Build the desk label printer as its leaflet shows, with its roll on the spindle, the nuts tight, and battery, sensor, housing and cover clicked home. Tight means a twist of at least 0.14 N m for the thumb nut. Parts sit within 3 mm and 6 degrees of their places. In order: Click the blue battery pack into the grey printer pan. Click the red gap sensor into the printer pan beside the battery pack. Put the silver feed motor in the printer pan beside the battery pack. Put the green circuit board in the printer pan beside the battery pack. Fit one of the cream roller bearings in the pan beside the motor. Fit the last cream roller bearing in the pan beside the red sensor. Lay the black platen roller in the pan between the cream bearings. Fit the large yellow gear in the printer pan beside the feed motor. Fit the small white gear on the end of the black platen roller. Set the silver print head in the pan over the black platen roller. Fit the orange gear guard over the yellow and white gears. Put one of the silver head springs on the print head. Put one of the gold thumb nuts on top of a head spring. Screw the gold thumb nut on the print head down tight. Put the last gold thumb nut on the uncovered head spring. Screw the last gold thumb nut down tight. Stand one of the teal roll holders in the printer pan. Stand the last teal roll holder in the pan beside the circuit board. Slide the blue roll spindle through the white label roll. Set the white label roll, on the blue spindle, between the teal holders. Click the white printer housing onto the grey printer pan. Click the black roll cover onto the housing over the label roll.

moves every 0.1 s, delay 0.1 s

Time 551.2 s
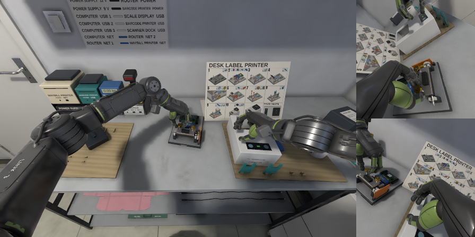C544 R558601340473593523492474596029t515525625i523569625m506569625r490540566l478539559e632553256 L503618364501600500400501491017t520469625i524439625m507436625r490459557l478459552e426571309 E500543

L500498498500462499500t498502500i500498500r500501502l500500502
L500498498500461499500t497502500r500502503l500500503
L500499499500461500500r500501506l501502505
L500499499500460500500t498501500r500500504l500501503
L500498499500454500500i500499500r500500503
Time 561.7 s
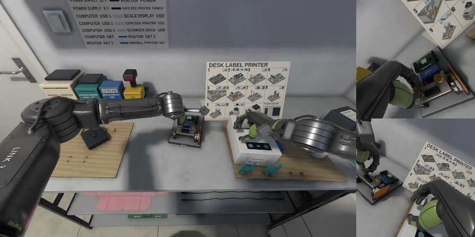C544 R558601340473593523492474596029t515525625i523569625m506569625r490540566l478539559e632553256 L503618363500600502478502403011t518465624i524441625m506437625r490460562l479460556e426560311 E500543

L498499501500537499500
L498499501500535499500r500499497l500500498
L498499502500534499500
L498499502500533499500
L498498502501534499500t497490496m501504498r499499499l500499498
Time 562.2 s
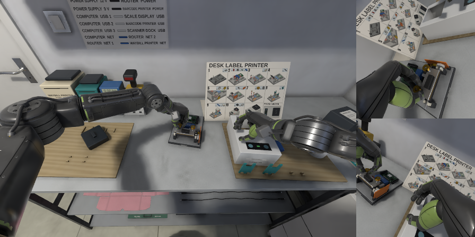C544 R558601340473593523492474596029t515525625i523569625m506569625r490540566l478539559e632553256 L503618363501600501422501438010t518465624i524442625m505438625r491460558l479460553e420559309 E500543

L498499503501537499500e521526503
L499499503500540500500e536527505
L499499502500534499500t496489497r500499499l500499499
L500499501500518499500
hold
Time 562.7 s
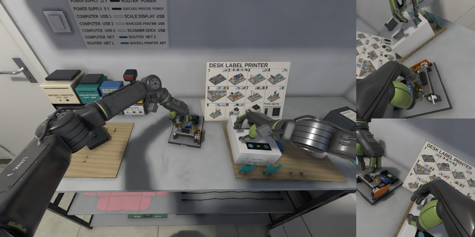C544 R558601340473593523492474596029t515525625i523569625m506569625r490540566l478539559e632553256 L503618364501600500400501501011t519466624i524442625m507439624r490459557l478459551e432570311 E500543

hold
hold
hold
L500499501500501499500t497493498i499502499m500502499r500499500
L500499502500499499500t500499500i500501500m500501500r500499500
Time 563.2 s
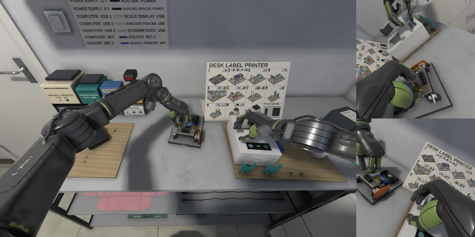C544 R558601340473593523492474596029t515525625i523569625m506569625r490540566l478539559e632553256 L503618364502600500401502511011t518466624i524442625m507439624r490458556l478458551e433570311 E500543

L500499502500484500500t500502500i500498500m500498500r500501500
L499499501501467501500t499504500i500496500m500496500r500501500
L499499500501460500500m500495500e467492493
L499499499500461499500m500499500
L500499498500463499500t500501500i500499500
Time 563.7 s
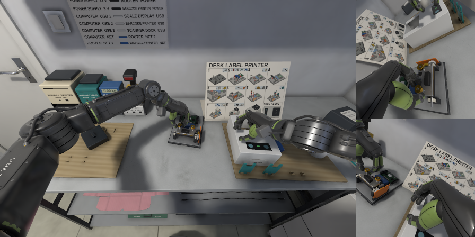C544 R558601340473593523492474596029t515525625i523569625m506569625r490540566l478539559e632553256 L503618364501600501406501465020t518471624i524438625m507434624r490458556l478458551e424568309 E500543

L500499497500463499500e493497498
L500499498500462499500t499501500i500497500r500501504l500501501
L500498499500462499500t498501500m500499501l501502505
L500498499500458500500r500501507l500502504
L500499500500451500500t498501500l501501506
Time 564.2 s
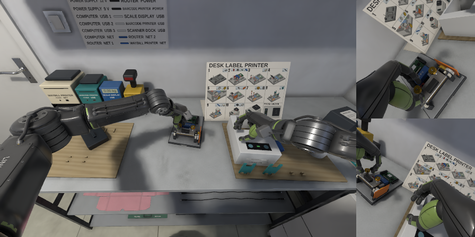C544 R558601340473593523492474596029t515525625i523569625m506569625r490540566l478539559e632553256 L503618364501600502452502412021t517471624i524435625m507435625r490459560l479460553e421566308 E500543

L501499500500446500500r500500504e541501510
L500499500500445501500l500500504
L500499499500445501500r500500502l500500502
L500500498499445500500e558503502
L501500498499447500500e559491500
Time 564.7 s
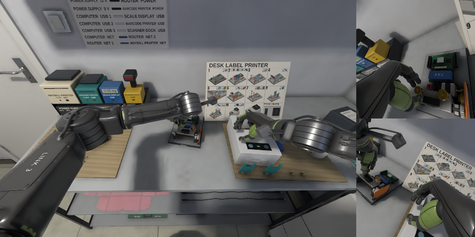C544 R558601340473593523492474596029t515525625i523569625m506569625r490540566l478539559e632553256 L503618365500600503549503413022t513472624i524434625m507435625r490460565l479461559e442568312 E500543

L500500499499451501500
L499499499499457501500t501496500i500505500m500505500e553495491
L499499498499474501500
L499499498500493500500t500496500i500505500m500505500
L499500498500516500500t500496500i500505500m499500499
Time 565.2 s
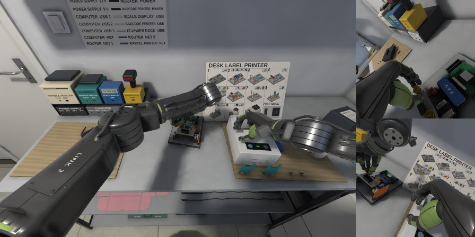C544 R557602340473593523492474596029t515525625i523569625m506569625r490540566l478539559e631553256 L503618365497600501594503466016t515469624i524439625m507436626r490460566l479461559e467565310 E500543

L499499498500535500500t500496500i500505500
L498499498500545500500t500501500i500505500e451496508
L498499498500550500500t499498499i499502499m500504499
L497500498500553500500t499492498i499503499m500505499r500500499l500500499
L497500498500555499500t499487496i499504498m500507498r500500497l500500497e446494497
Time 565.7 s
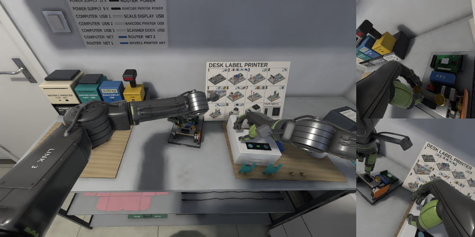C544 R557601339473593523492474596029t515525625i523569625m506569625r490540566l478539559e632553256 L503618365498600502546503411012t517467624i524442626m506437625r490460566l479461559e447564313 E500543

L497500498500555500500i499506498l501500497
L497500499500555500500r500500497
L497500500500551500500r500500497l501499498e467492492
L497499501500543499500m500506498l500500498
L497499502500537499500t497490497i499504498r500500497l500500498
